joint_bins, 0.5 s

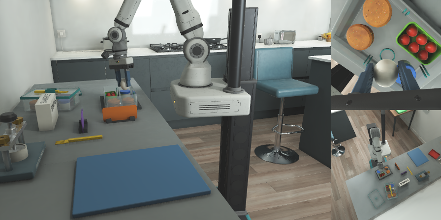R joints 5 15 136 5 34 -63, 393 -20 89, -8 6 -99, 80 -59 -10, 42. Torso joints 552. Base. Camera 291 1267 383, -7 -95 -32, -100 7 -2

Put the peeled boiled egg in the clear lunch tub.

128 143 132 135 109 122 94 128 128 128 128
